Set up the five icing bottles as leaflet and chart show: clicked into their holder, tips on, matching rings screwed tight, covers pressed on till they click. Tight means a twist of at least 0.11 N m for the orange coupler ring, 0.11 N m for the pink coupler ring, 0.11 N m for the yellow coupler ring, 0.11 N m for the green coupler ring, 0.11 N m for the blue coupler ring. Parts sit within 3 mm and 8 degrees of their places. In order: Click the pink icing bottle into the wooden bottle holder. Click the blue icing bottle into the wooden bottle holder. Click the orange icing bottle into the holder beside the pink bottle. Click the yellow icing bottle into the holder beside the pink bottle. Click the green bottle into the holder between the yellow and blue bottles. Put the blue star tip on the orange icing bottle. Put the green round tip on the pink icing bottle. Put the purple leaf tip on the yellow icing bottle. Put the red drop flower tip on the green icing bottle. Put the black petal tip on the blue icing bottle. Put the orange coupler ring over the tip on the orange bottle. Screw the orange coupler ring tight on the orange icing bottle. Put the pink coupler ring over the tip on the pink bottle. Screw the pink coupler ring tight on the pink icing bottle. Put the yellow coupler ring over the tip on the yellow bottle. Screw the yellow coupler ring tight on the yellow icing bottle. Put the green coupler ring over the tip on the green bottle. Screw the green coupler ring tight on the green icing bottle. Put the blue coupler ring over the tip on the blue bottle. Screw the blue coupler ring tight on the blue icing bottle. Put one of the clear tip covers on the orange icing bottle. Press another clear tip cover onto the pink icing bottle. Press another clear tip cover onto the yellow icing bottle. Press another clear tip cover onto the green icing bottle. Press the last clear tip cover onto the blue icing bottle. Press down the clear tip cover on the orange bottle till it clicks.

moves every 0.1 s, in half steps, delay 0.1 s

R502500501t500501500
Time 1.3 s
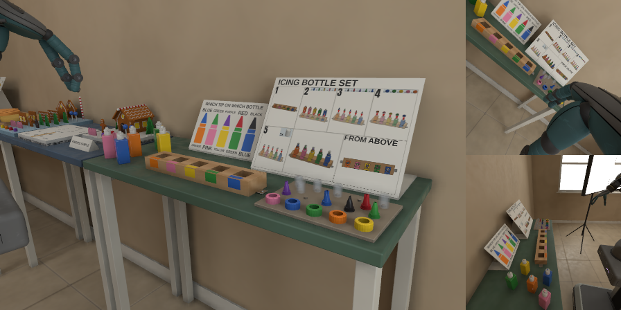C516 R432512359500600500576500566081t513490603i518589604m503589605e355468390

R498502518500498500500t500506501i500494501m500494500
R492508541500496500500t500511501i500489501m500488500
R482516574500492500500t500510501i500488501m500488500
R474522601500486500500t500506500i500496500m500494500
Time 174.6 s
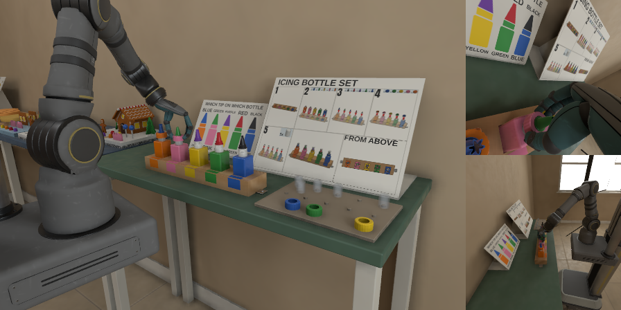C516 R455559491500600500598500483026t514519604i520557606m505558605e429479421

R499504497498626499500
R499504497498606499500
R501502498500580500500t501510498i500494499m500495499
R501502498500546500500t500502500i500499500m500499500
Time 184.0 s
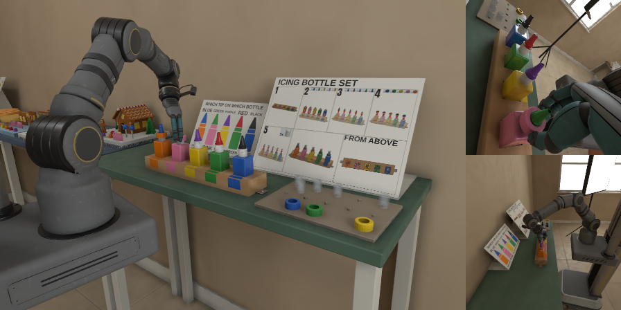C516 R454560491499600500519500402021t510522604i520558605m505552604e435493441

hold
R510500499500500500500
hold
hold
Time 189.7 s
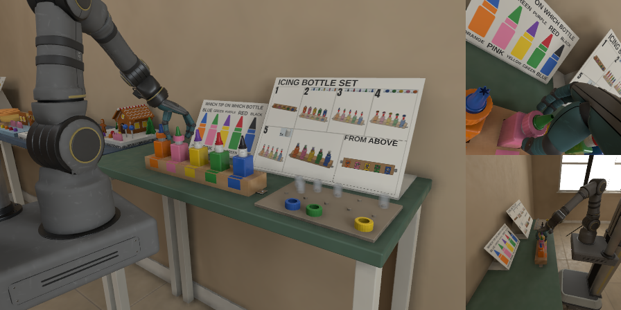C516 R455559491500600500592500539043t513511604i520566605m505567605e423475409

R503498499503416499500
R504496501503448499500
hold
hold
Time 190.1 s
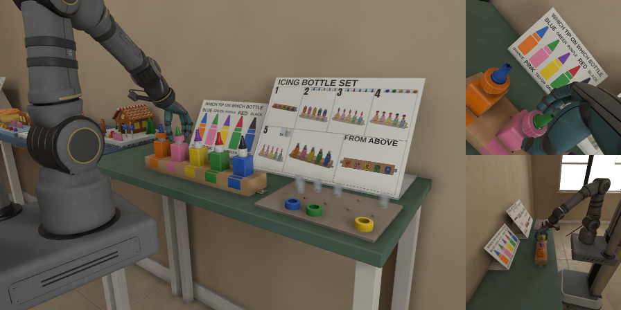C516 R455559491500600500558500581043t513511604i520566605m505567605e420474402

hold
hold
R502502501
R501502503t500503500i500497500m500498500
R501502503t500505500i500495500m500496500
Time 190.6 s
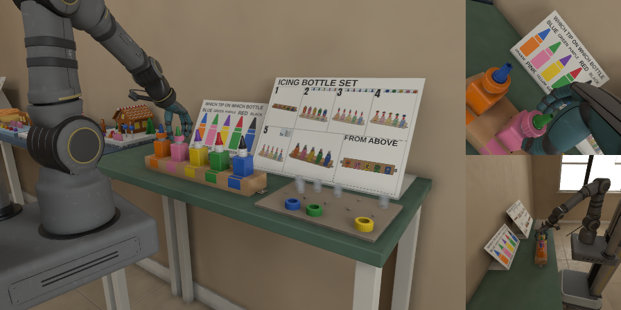C516 R455559491500600500557500582043t513511604i520566605m505567605e421474402

Rt500505500i500495500m500496500
R502502501t500504500i500495500m500496500
R503504499t500504500i500495500m500496500
R503506499t500504500i500495500m500496500
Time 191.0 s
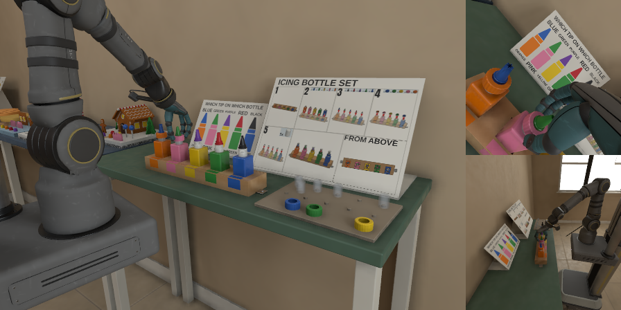C516 R455559491500600500557500582033t513516604i520561605m505562605e421474403

Rt500499500i500495500m500496500
Ri500501500m500496500
Rm500496500
Rm500496500
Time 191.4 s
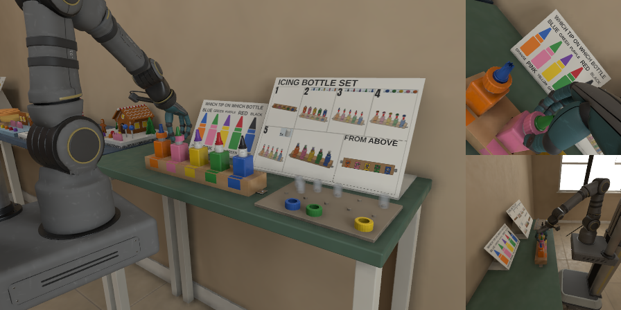C516 R455560491500600500557500582030t513516604i521558606m505558605e421474403

Rt500506499i499496499m500499499
Rt501511499i499493499m500498499
Rt501509499i499494499
Rm500497499
R500502500t501509498i499494499m500496499
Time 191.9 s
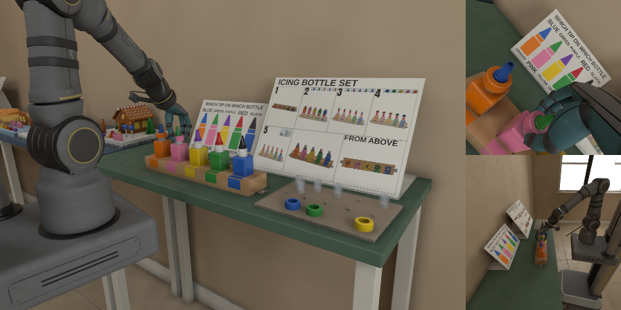C516 R455560491500600500557500582027t513517604i520557605m505557605e421474403

Rt501511498m500495499
hold
Ri499493498m500495498
Rt501513497i499492498m500494498
Rt501515497
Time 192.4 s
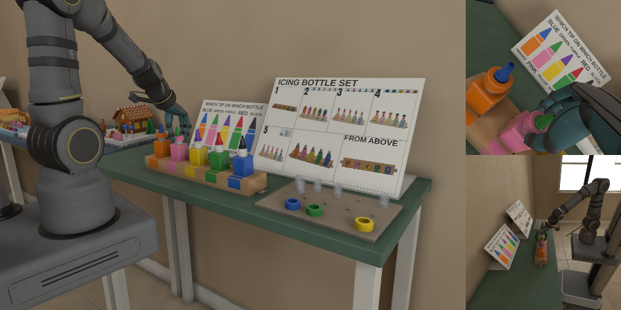C516 R455560491500600500557500582027t513518604i520557605m506557605e421474403

Ri499492498m499494498
R502500501500514500500
R502502501499540502500
R502500501500550500500
R503500499500538500500
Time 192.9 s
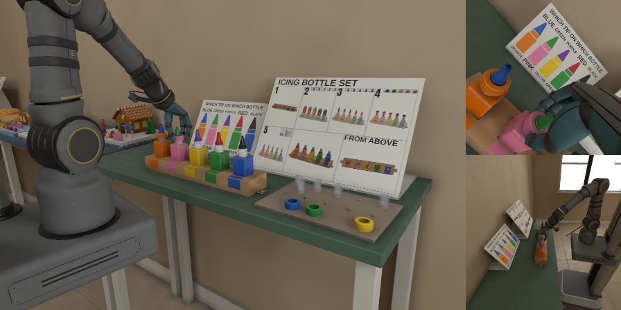C516 R455560491500600500563500578026t511518604i520557605m505557605e421475404

hold
Rt506515497m500492497
hold
hold
R503500499500520500500
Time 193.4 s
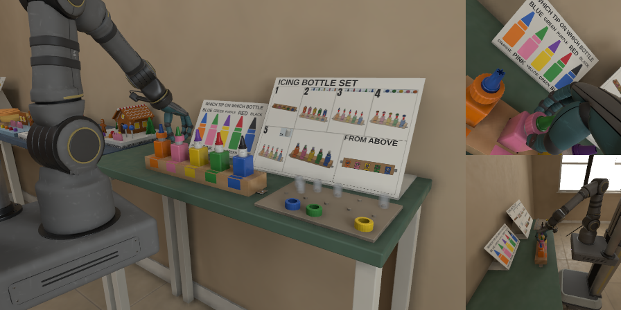C516 R455560491500600500575500566026t510518604i520556605m505558605e422475405

R503500499500538500500
R501500498500536500500
R501500498501522498500
Rt508515496m499491497
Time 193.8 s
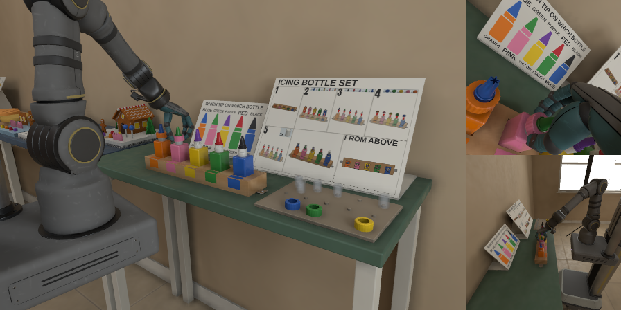C516 R455560492500600500585500553026t509518604i520555605m505558605e422475407

hold
hold
R503500499499510502500
R503500499499520502500
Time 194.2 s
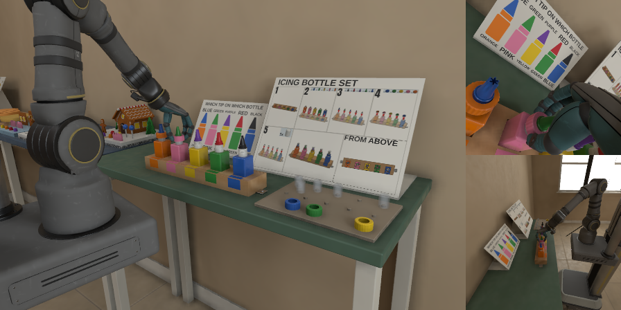C516 R455560491501600500585499552025t510519604i520555605m505558605e422475408

hold
R503500499500512500500
Rt509515497
hold
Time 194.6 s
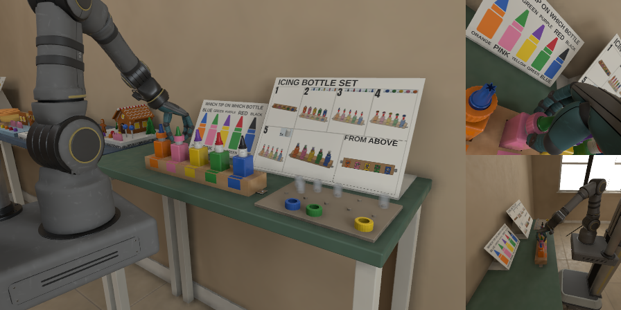C516 R455560492500600500590500545025t510519604i521555605m505558605e423475409

R502500497
Rt507511498i498495499m500493498
Rt502504499i499498499m500498499
Rt500499500i500501500m500501500
Rt500499500i500501500m500501500
R503502499t500498500i500502500m500502500
Rt500498500i500502500m500502500
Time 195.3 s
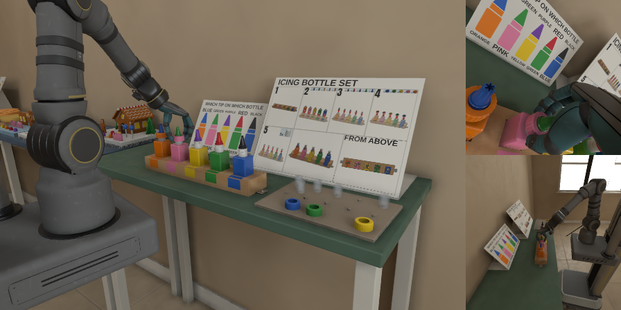C516 R455560491500600500590500544029t510517604i521557605m505559605e423475409

Rt501494500i500507500m500506500
Rt502494500i499509500m500506500
Rt502497500i499507500
hold
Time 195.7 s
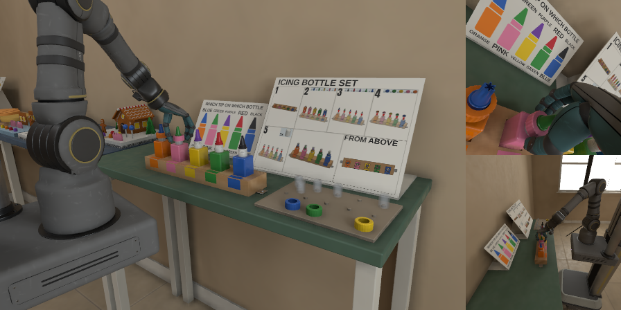C516 R455560491500600500590500544039t511512604i521563605m505565605e423475409

hold
R501498498
Rt501500500
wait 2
R502498501
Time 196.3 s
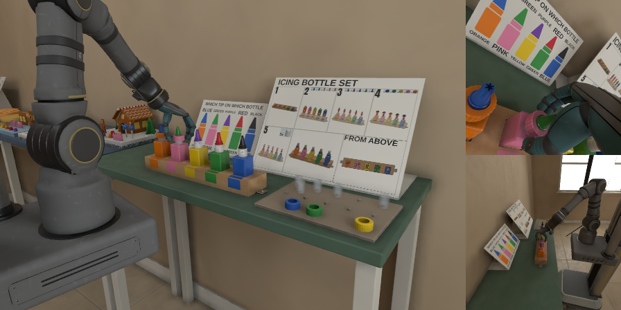C516 R455560491500600500590500544042t512512604i520566605m505566605e423475409

R502492501
R503472499
R505448496502504501500i500501500m500501500
R517426485502508501500
R531418470500512500500
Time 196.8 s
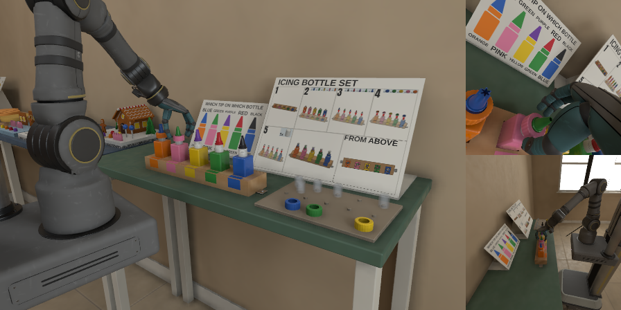C516 R455558491500600500590500544042t513512604i520566605m505566605e422475408

R557438446500514500500
R578466425500514500500
R593490410500516500500
R598498406500516500500
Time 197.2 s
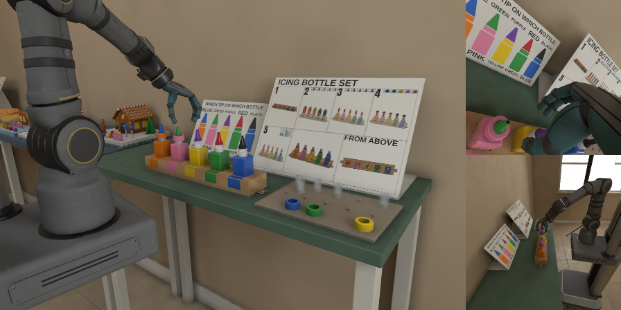C516 R463545484500600501593500536043t513512604i520567605m505567605e418474400

R598500406500516500500
R598500406497516501500
R596500405498516499500
R596500405498516499500
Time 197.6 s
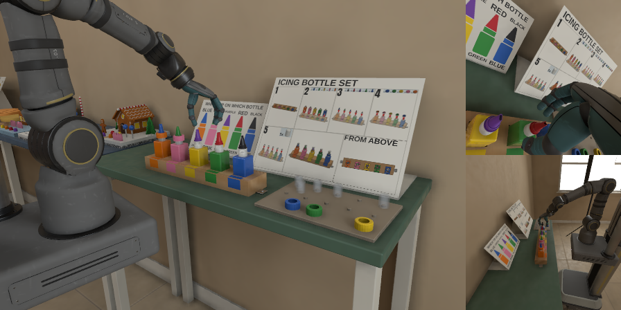C516 R480545468500600501596500528043t513512604i520567605m505567605e416475394

R598500406500516500500
R597500408500516500500
R597504408500514500500
R597506408498510499500
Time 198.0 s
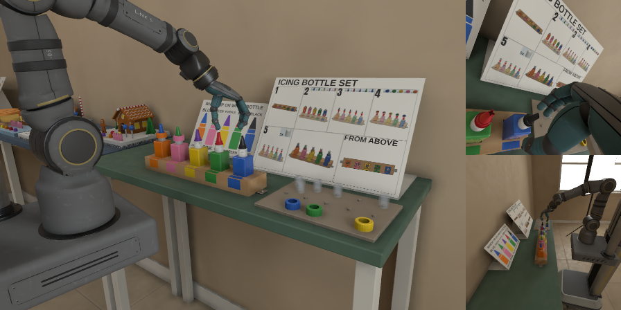C516 R496545452499600501598501518043t513512604i520567605m505567605e416475393

R594520409498506499500
R593532410498504499500
R592546412
R591550414
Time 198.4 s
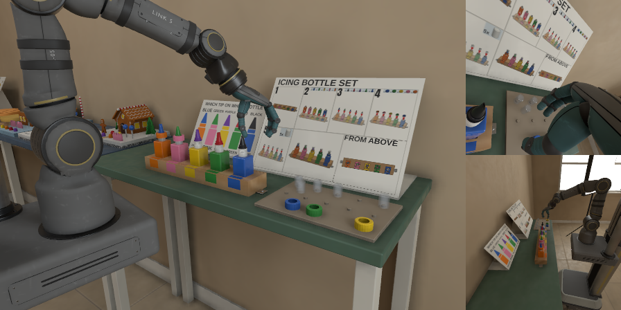C516 R512548436499600500599501514043t513512604i520567605m505567605e421474396

R589552415
R589552412
R589552412
R589554412
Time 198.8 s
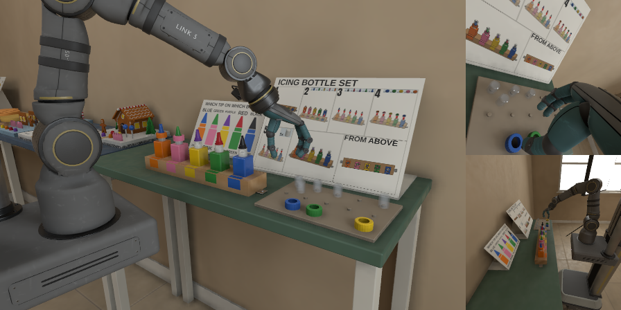C516 R525556423499600500599501513043t513512604i520567605m505567605e433476402

R589554415
R588556417
R588554417
R583552421
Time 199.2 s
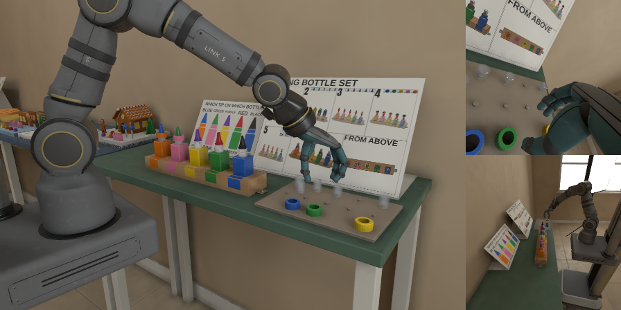C516 R542566406499600500599501513043t513512604i520567605m505567605e449481403

R572546430501500498500
R556538448
R534524470
hold
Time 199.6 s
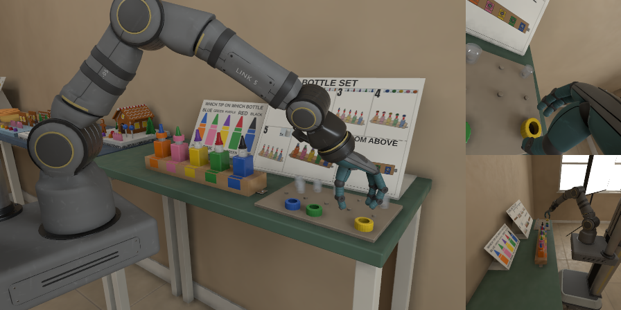C516 R555574394499600500599501513043t513512604i520567605m505567605e462490398

hold
hold
hold
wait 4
R499512502
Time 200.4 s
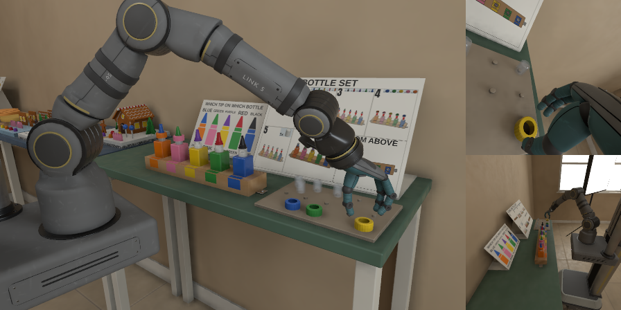C516 R557576392500600500599500513043t513512604i520567605m505567605e464491396

R502524501t500503500i500497500m500497500
R502536501i500499500m500499500
R503536499t501508500i500496500m500497500
R502526501t500501500i500499500m501500500
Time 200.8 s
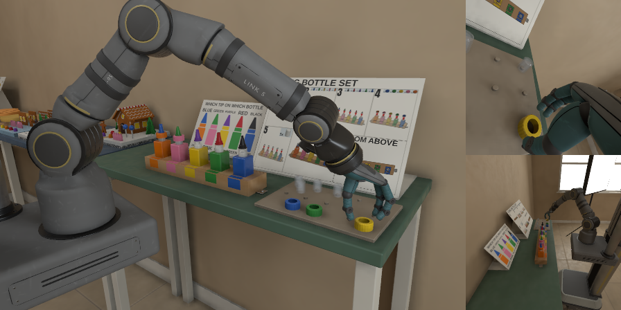C516 R557579392500600500599500513040t513513604i520566605m505566605e465492396

Rt500506500i500496500m500496500
Rt500499500i500499500m500498500
Rt500503500i500498500
Rt500500501i500498500m500498500
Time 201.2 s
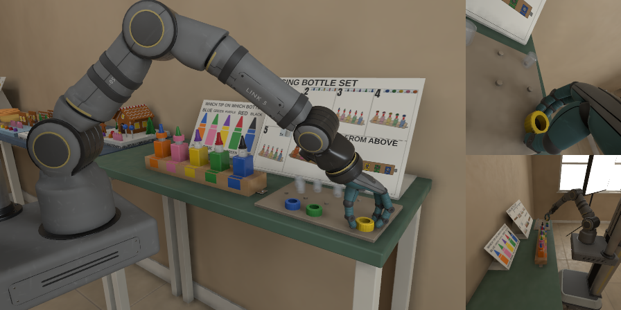C516 R557583392500600500599500513033t513518604i520563605m505563605e467494395

Rt500503500i500495500m500495500
Rt500504500
Rt500505500i500495500m500495500
Rt500502500i500499500m500499500
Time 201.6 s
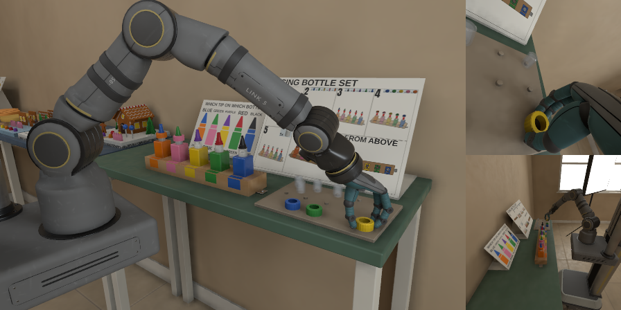C516 R557583392500600500599500513029t513519605i520559605m505560605e467494395

Rt500508498i500497499m500497498
Rt501514496i499494498m500494497
Rt501517495i499493498m500492497
hold
Ri499492498m500492498
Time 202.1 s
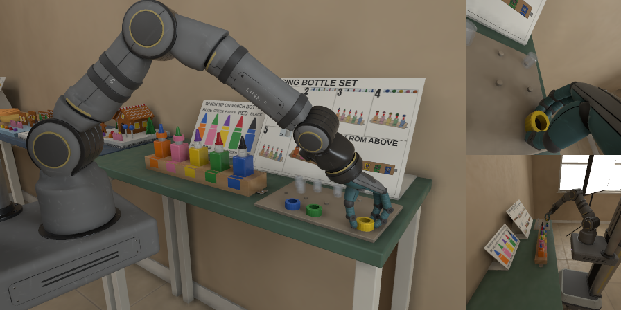C516 R557583392500600500599500513026t513520604i520558605m505560605e467494395

Rt501515496
hold
hold
R491480511500492500500
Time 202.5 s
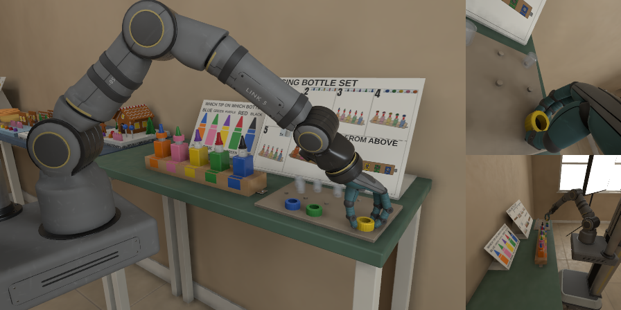C516 R557583392500600500599500513026t513521604i520558605m505560605e467494395

R477460523500484500500
R453442546500470500500
R434440564500462500500
R419440579500464500500
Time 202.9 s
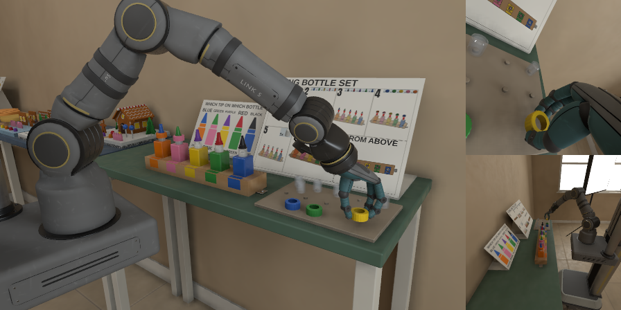C516 R554577396500600500598500521026t513521604i520558605m505560605e463490395

R414440587500474500500
R413440589
R413442589
R413442589501496503500
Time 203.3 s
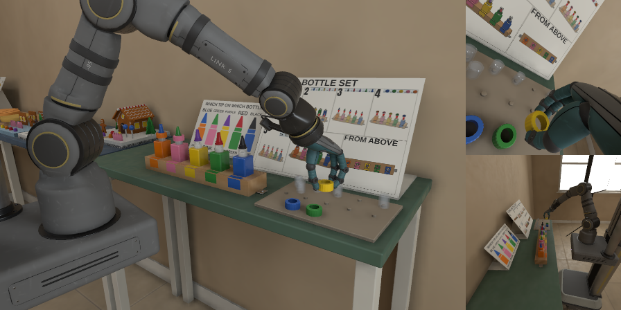C516 R540567409501600500593499537026t513521604i520558605m505560605e449481397

R411442588501492503500
R411440588501476503500
R413442589500458500500
R415444585499434502500
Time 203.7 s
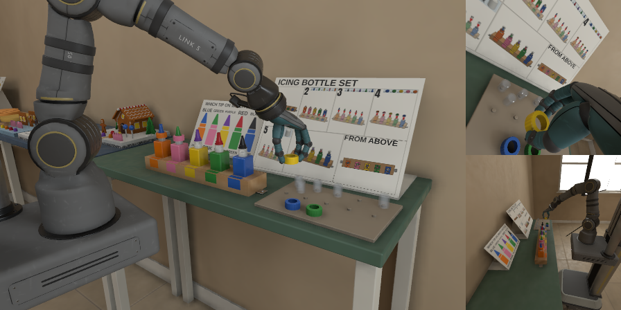C516 R525557424501600500591500542026t513521604i520558605m505560605e433476400

R419446583501414503500
R425454577501400503500
R432462570502394501500
R438476565502392501500
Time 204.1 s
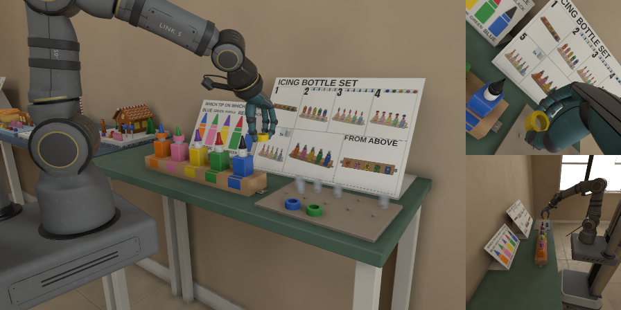C516 R511548438500600499564500577026t513521604i520558605m505560605e425474399

R443488561502392501500
R447496558501392503500
R448498557501392503500
R449500552501390503500
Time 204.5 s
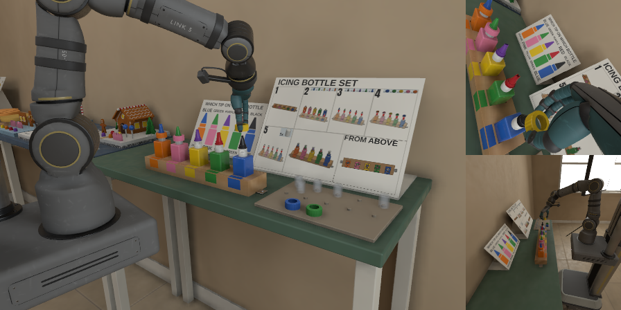C516 R500545449501600499506501600026t513521604i520558605m505560605e430475401

R449500552502392501500
R449500552502392501500
R448500554502394501500
R446500556499394502500
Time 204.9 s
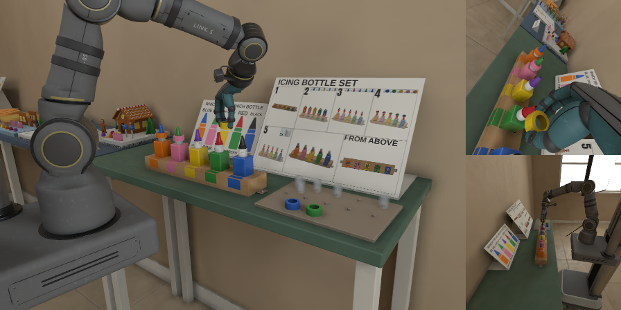C516 R491545458501600500444501583026t513521604i520558605m505560605e440478405

R443502558499394502500
R437504564499394502500
R434506567500398500500
R437512564500416500500
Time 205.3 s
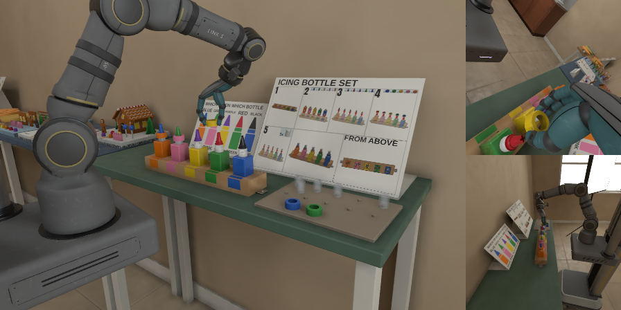C516 R481545468500600500406500533026t513521604i520558605m505560605e448483413

R445514555500438500500
R465512535500464500500
R482506517
hold
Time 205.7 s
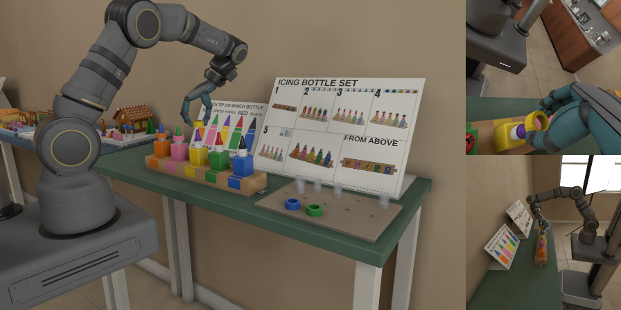C516 R471547478500600500400500491026t513521604i520558605m505560605e451487422

R500500500
hold
R503500499
R504506498502496501500
R504512498502492501500
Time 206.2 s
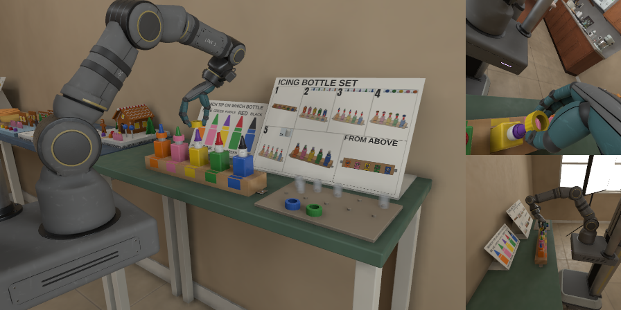C516 R471547479500600500401500490026t513521604i520558605m505560605e451487422

R504526498500484500500
R503534499500478500500
R500538500500474500500
R500534500499470502500
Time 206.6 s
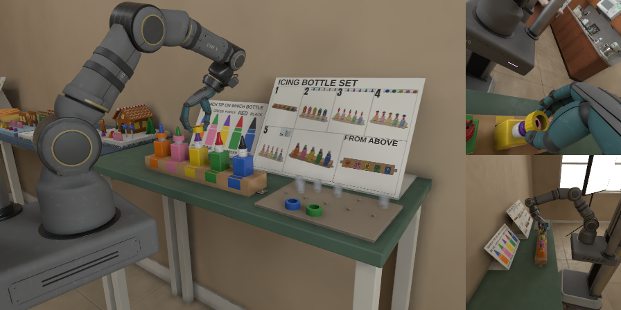C516 R471552478500600500402500480026t513521604i520558605m505560605e452489424

R500528500500468500500
R502520501500468500500
R500514500500470500500
R501508498500478500500
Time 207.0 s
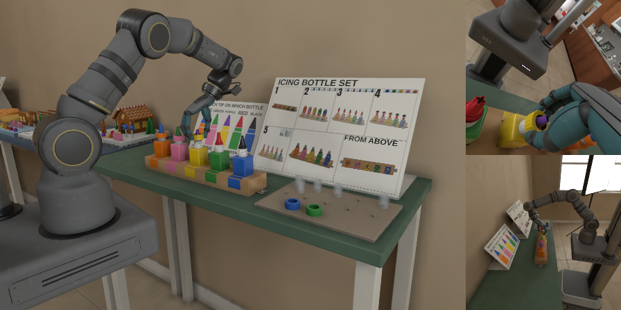C516 R471557479500600500407500462026t513521604i520558605m505560605e454492427

R501506498500504500500
R501504498500538500500
R501504498500578500500
R501502498500608500500
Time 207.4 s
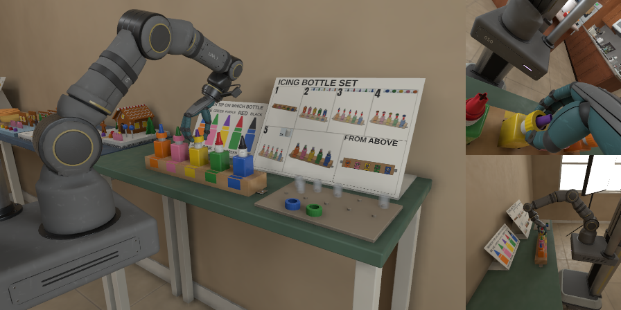C516 R471558479500600500407500463026t513521604i520558605m505560605e454492427

R502502497500624500500
R501502496500630500500
R499502497500632500500
R499500497500634500500
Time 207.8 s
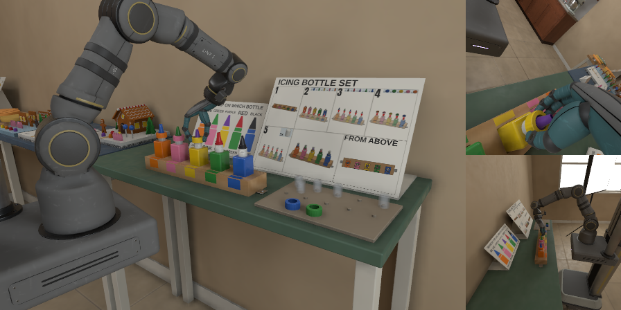C516 R471558478500600500407500538026t513521604i521558605m505559605e450485418

R501500498502634501500
R501500498502632501500
R501500498500632500500
R500500500500628500500t503515496m500491497
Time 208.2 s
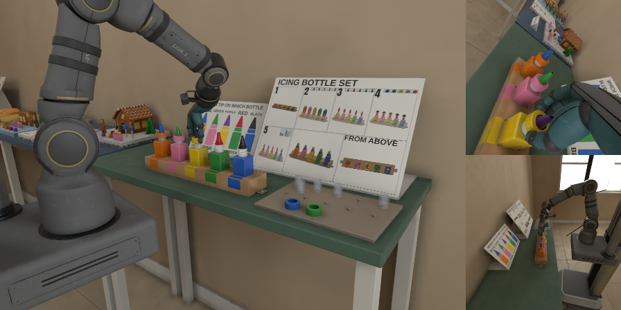C516 R471559478500600500462500593026t513521604i521558605m505559605e435477408

R500500500500618500500
R500500500500606500500
R500500500500596500500
R499500502501590498500
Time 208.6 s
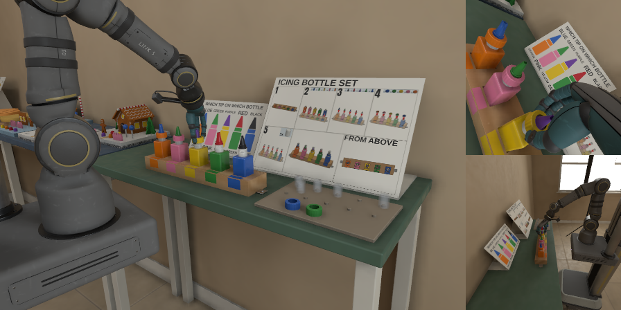C516 R470559478499600500531501595026t514521604i521558605m505559605e421474401

R499500502501584498500
R498498503500584500500e434510535
R501498503498592499500
R502498504498602499500
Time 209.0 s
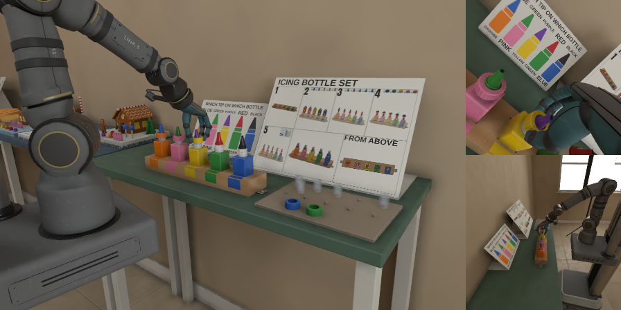C516 R470558478499600501574500568026t514521604i521558605m505559605e412475402

R503500502498616499500
R503502502500624500500e407572619
R501504503499630502500
R501504503499632502500
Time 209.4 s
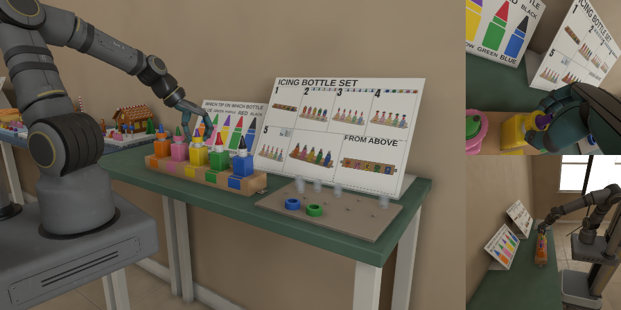C516 R470558479500600501600500506026t514521604i521558605m505559605e395482418

R501502503499632502500
R503502502500632500500
R503502502500630500500
R504500501499630502500
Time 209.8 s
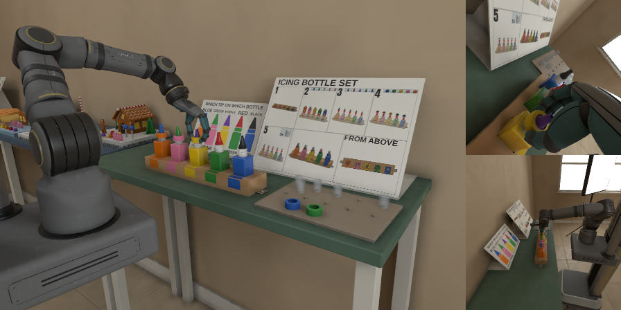C516 R470559479500600500575500433026t514521604i521558605m505559605e391498439

R503500499501616503500
R503500499501594503500t501514496m500493498
R503498499502560501500t500506499i499497500m500497500
R503496499502530501500t500499500i500501500m500501500
